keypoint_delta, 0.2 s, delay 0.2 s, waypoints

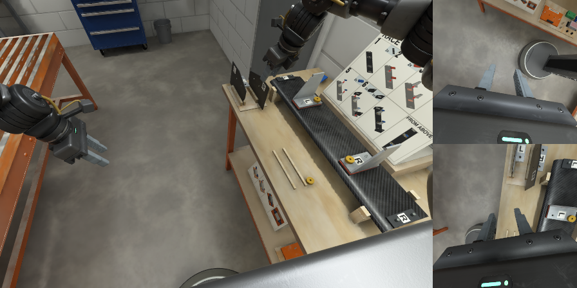R 180 407 613, -20 94 27, 80 0 60, 40. L -314 467 324, 31 94 14, 41 0 -91, 40. Base. Head -13 52. Camera 679, 0 79 61, 100 0 0

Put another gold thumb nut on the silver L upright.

R502499499499500500499500500 L502499499499500500499500500 B500500474 E500500
